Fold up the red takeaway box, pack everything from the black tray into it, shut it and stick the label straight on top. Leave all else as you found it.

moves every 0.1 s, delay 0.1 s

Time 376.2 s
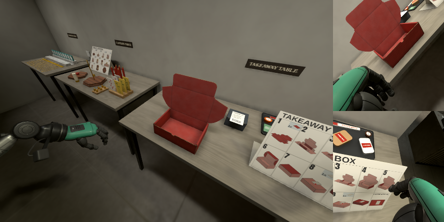C539 R659562279478597492591524534096t515488623i521604625m504606625r487607622l472604602e617519197 L430607327513598511423517439021t515471624i521436625m504435625r487435621l473433609e380570226 E495535

B480458558
B480459556
B481461554
B482464551
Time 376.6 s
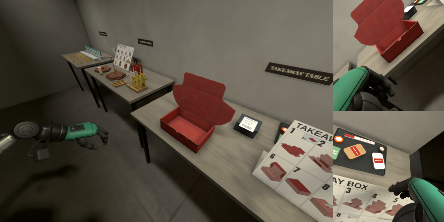C539 R659562279478597492591524534096t515488623i521604625m504606625r487607622l472604602e616519197 L430607327513599511423517439021t515471624i521436625m504435625r487435621l473433609e380570226 E495535

B483466547
B484468544
B485471541
B487474537
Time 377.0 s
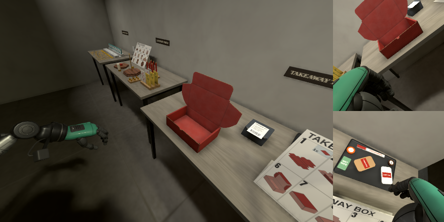C539 R659562279478597492591524534096t515488623i521604625m504606625r487607622l472604602e615519197 L430607327513599511423517439021t515471624i521436625m504435625r487435621l473433609e379570227 E495535

B488477532
B490480527
B492484523
B493488518
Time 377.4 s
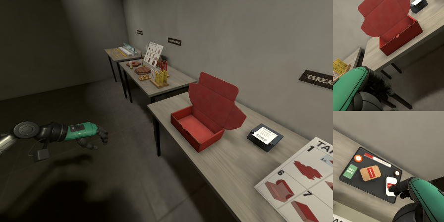C539 R659562279478597492591524534096t515488623i521604625m504606625r487607622l472604602e613519196 L430607327513599511423517439021t515471624i521436625m504435625r487435621l473433609e378570230 E495535

B495491513
B497494508
hold
hold
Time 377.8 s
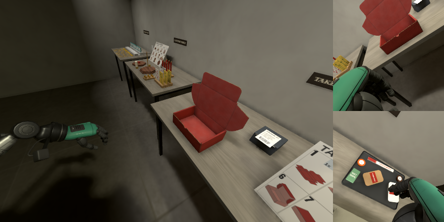C539 R659562278478597492591524534096t515488623i521604625m504606625r487607622l472604602e613519196 L430607327513599511423517439021t515471624i521436625m504435625r487435621l473433609e378570230 E495535

hold
hold
hold
hold
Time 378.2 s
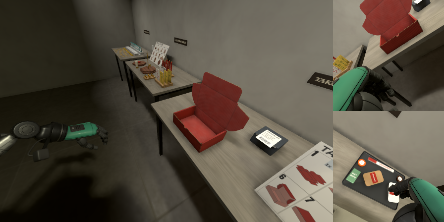C539 R659562278478597492591524534096t515488623i521604625m504606625r487607622l472604602e614519195 L430607327513599511423517439021t515471624i521436625m504435625r487435621l473433609e378570229 E495535

B501496500
B502485500
B504471500
B506461501
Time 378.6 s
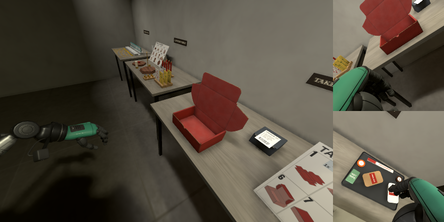C539 R659561279479597492591523534096t515488623i521604625m504606625r487607622l472604602e618519196 L431607327514598511423518438021t515471624i521436625m504435625r487435621l473433609e382570230 E495535

B507456501
B507456500
B506462500
B504473500
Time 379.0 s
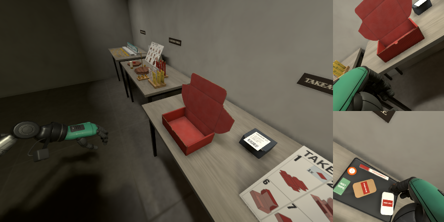C539 R658563278477597492591524533096t515488623i521604625m504606625r487607622l472604602e612519195 L429607327513599511423517439021t515471624i521435625m504435625r487435621l473433609e377570229 E495535

B502486500
hold
hold
B499506500
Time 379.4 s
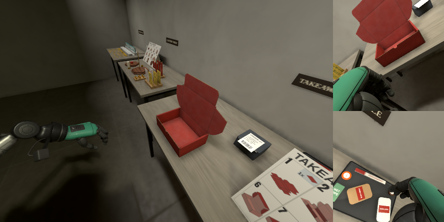C539 R659562278478597492591524534096t515488623i521604625m504606625r487607622l472604602e614519196 L430607327513599511423517439021t515471624i521435625m504435625r487435621l473433609e378570230 E495535

B498511500
hold
hold
hold
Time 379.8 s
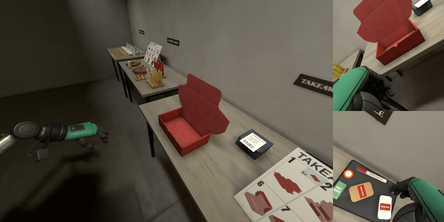C539 R659561279478597492591523534096t515488623i521604625m504606625r487607622l472604602e615519196 L430607327513598511423517439021t515471624i521435625m504435625r487435621l473433609e379570230 E495535

hold
hold
hold
hold
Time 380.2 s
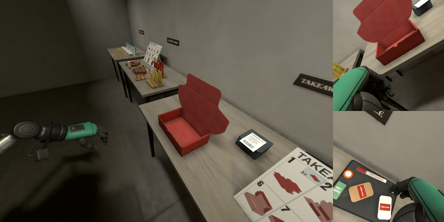C539 R659562278478597492591524533096t515488623i521604625m504606625r487607622l472604602e613519195 L430607327513599511423517439021t515471624i521435625m504435625r487435621l473433609e377570229 E495535

hold
hold
hold
hold
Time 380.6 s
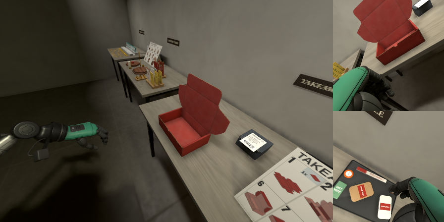C539 R659562278478597492591524534096t515488623i521604625m504606625r487607622l472604602e614519196 L430607327513599511423517439021t515471624i521435625m504435625r487435621l473433609e378570229 E495535

hold
hold
hold
hold
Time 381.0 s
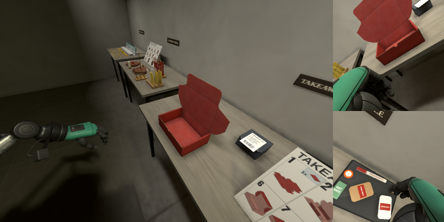C539 R659562278478597492591524534096t515488623i521604625m504606625r487607622l472604602e614519196 L430607327513599511423517439021t515471624i521435625m504435625r487435621l473433609e378570230 E495535

B500501500
B499503500
B499505500
B500505500
B500500500
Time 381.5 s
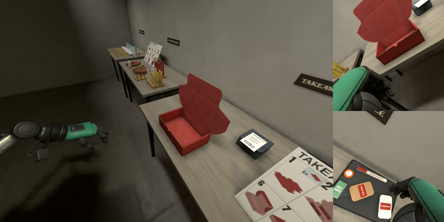C539 R659562278478597492591524534096t515488623i521604625m504606625r487607622l472604602e613519196 L430607327513599511423517439021t515471624i521435625m504435625r487435621l473433609e378570230 E495535

R502506503500497499500
R508515505500493499500
R508522507501489497500
R507527509501485496500
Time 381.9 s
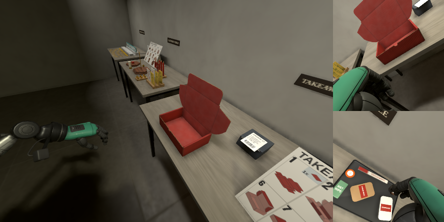C539 R660566280480597491589522540096t515488623i521604625m504606625r487607622l472604602e614520196 L430607327513599511423517439021t515471624i521435625m504435625r487435621l473433609e377570229 E495535

R507530510501483495500
R510532510501483495500
R511533510501484495500
R510533510501484495500
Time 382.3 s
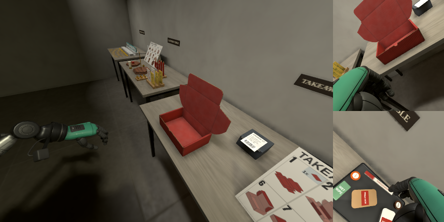C539 R665579284489599488577516561096t515488623i521604625m504606625r487607622l472604602e616524198 L430607327513599511423517439021t515471624i521435625m504435625r487435621l473433609e378570229 E495535

R508532509502484495500
R507531509502485496500
R508529509502486496500
R508529509501486496500
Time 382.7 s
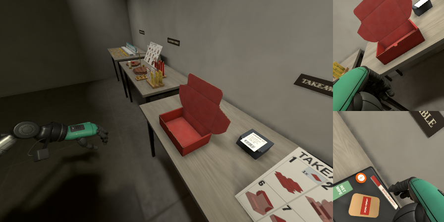C539 R669594288498599488562511578096t515488623i521604625m504606625r487607622l472604602e619527201 L430607327513599511423517439021t515471624i521435625m504435625r487435621l473433609e378570230 E495535

R509529508501486495500e506512509
R509530508502487495500
R508530507502488496500
R507530506502489497500
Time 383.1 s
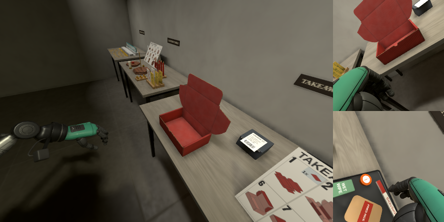C539 R673607292507599490545506589096t515488623i521604625m504606625r487607622l472604602e621532205 L430607327513599511423517439021t515471624i521435625m504435625r487435621l473433609e378570230 E495535

R505530506502491497500
R504530505502492497500
R503525503502494497500
R503518502502497498500
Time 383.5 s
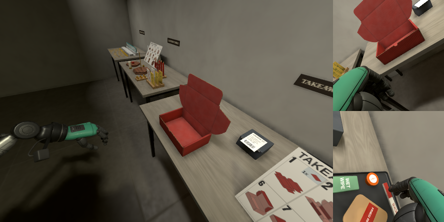C539 R675620295512599494533502595096t515488623i521604625m504606625r487607622l472604602e623536210 L430607327513599511423517438021t515471624i521435625m504435625r487435621l473433609e378570229 E495535

R501509501
R500503500
hold
hold
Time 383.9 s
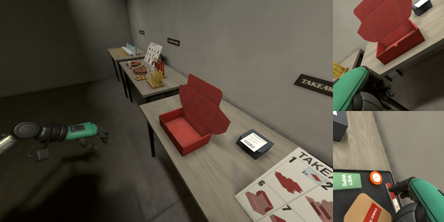C539 R676624295513599495531500595096t515488623i521604625m504606625r487607622l472604602e623537211 L430607327513599511423517439021t515471624i521435625m504435625r487435621l473433609e378570230 E495535

R500504500
R500509499
R500514500e501507504
R499517500
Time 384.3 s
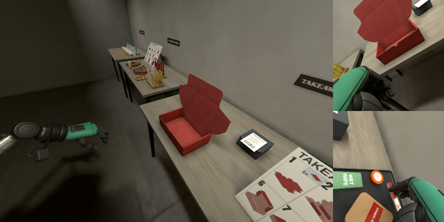C539 R676626295513599495531500595096t515488623i521604625m504606625r487607622l472604602e624538212 L430607327513599511423517439021t515471624i521435625m504435625r487435621l473433609e378570230 E495535

R499519500
R500518500
R500519499
R499518499
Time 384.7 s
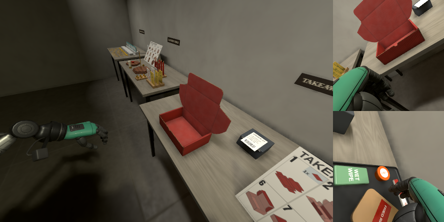C539 R676633295513599495531500595096t515488623i521604625m504606625r487607622l472604602e624539214 L430606327513599511423517439021t515471624i521435625m504435625r487435621l473433609e378570229 E495535

R500515500
R500510500
R500505500
hold
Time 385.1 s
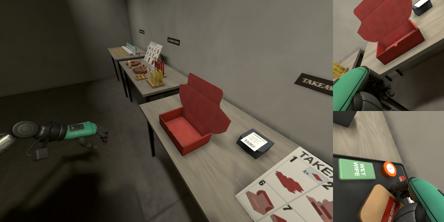C539 R676640294513599495531500595096t515488623i521604625m504606625r487607622l472604602e625541218 L430606327513599511423517439021t515471624i521435625m504435625r487435621l473433609e378570229 E495535

hold
Rt500506502i500497501m500497500r500498500l500498501
Rt500512502i500491501m500492500r500492500l500494503
Rt500514502i500488501m500488500r500489500l500492504
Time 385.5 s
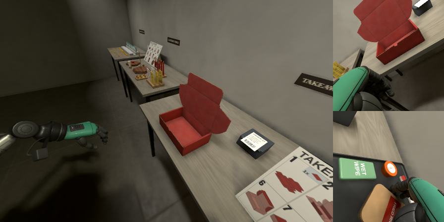C539 R676640295513599495531500595094t514493624i521600626m504603625r487604622l472602604e625542218 L430606327513599511423517439021t515471624i521435625m504435625r487435621l473433609e378570229 E495535

Ri500490500m500488500r500489500
Rt501506500i500491499m500488500r500489500l501495502
Rt501492500i500503500m500488500r500489500l501493503
Rt500496500i500501500m500501500r500501500l500495502
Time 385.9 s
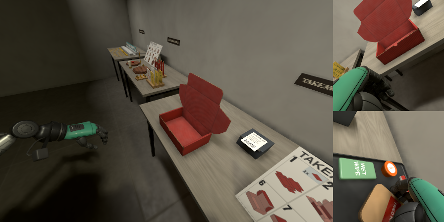C539 R675640294513599495531500595074t515501626i521590626m504590625r487591622l472595607e625542218 L430606327513599511423517439021t515471624i521435625m504435625r487435621l473433609e378570229 E495535

Rt499506501i500498501m500503500r500501500
Rt500520502i500488500m500499499r500498500l500498501
Rt501521501i500488500m500495499r500498500l500499500
Rr500497500
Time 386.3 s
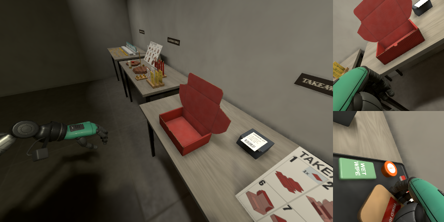C539 R675640294513599495531500595070t515504627i521588626m504589625r487590622l473589609e625542218 L430606327513599511423517439021t515471624i521435625m504435625r487435621l473433609e378570229 E495535

Rt500515500i500490500m500495500r500497500l500499500
Ri499489500m500494500l500499500
Rt499515500r500496500
Rl500499500
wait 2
R499492500
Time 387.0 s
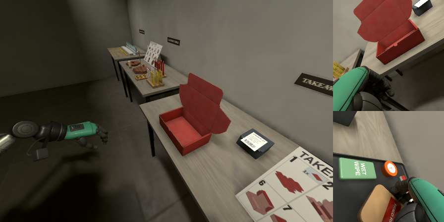C539 R675640295513599495531500595068t515505626i521588626m504588625r487589622l473587609e625542218 L430606327513599511423517439021t515471624i521435625m504435625r487435621l473433609e378570229 E495535

R499483499
R498473500
R496463501500499500500
R492456504
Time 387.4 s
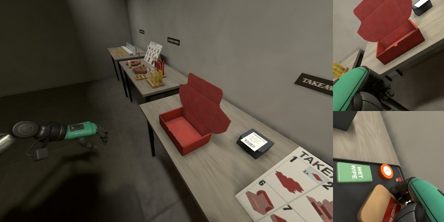C539 R675632295513599496531500595068t515505626i520588626m504588625r487589622l473587609e624537213 L430606327513599511423517439021t515471624i521435625m504435625r487435621l473433609e378570229 E495535

R488452507500498500500
R483452511e495492485
R479454514500498501500t498515500i500490500
R476456515500497501500
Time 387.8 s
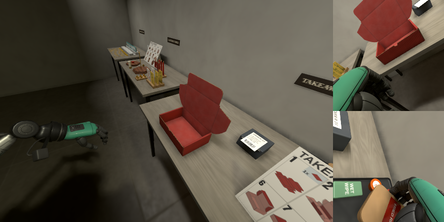C539 R669612299514599496529500596068t515505626i520588626m504588625r487589622l473587609e622534206 L430607327513599511423517439021t515471624i521435625m504435625r487435621l473433609e378570229 E495535

R473458514500496500500
R470460516500496500500
R468463518500496501500
R466465519500496501500
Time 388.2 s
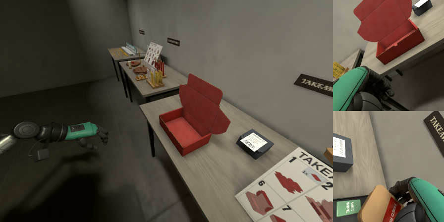C539 R657594305514599497523500597068t514504626i521587626m504588625r487589622l473587609e621530204 L430607327513599511423517438021t515471624i521435625m504435625r487435621l473433609e378570230 E495535

R464466519500495500500e502501506
R462467519500495500500
R461468518500495501500
R460470519500495501500
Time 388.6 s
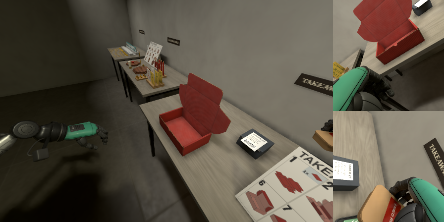C539 R641579314514599498517500599068t514504626i521587626m504588625r487589622l473587609e622529207 L430606327513599511423517439021t515471624i521435625m504435625r487435621l473433609e378570229 E495535

R459473520500495500500
R458477518500494500500
R455480515500493500500
R453482513500493500500
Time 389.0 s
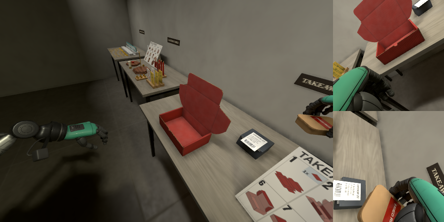C539 R623568322514599499508500600068t514504626i521587626m504588625r487589622l473587609e624529215 L430606327513599511423517439021t515471624i521435625m504435625r487435621l473433609e378570229 E495535

R452483512500493501500e506506525
R451485508500493501500
R450488505500492500500
R449491502499492500500
